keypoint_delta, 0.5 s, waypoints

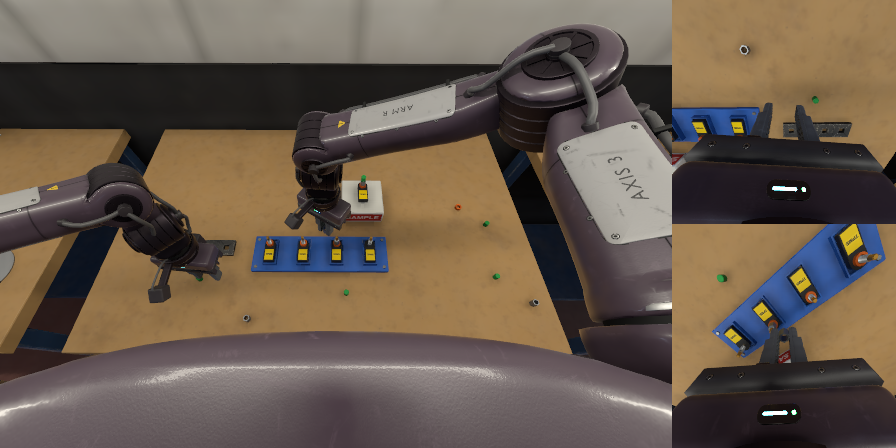R -25 584 329, 1 100 -1, -84 1 55, 13. L -288 588 212, 0 100 0, -100 0 10, 32. Base. Head 0 60. Camera 702, 0 86 50, 100 0 0

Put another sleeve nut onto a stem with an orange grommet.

R439500499490500514507499489 L500500500 E501500
